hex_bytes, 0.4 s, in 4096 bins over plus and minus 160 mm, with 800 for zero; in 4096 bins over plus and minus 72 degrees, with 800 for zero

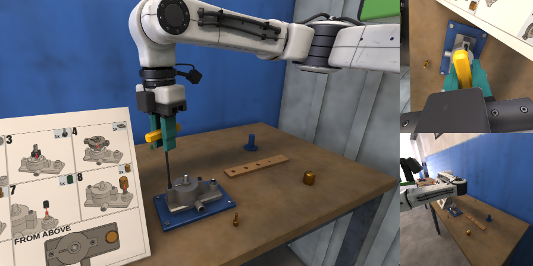R -79 174 385, 0 100 0, -77 0 64, 20. Base. Camera 364, -1 37 93, 100 2 0

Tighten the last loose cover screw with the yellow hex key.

7FB8198028007FBBB0FFC800800800
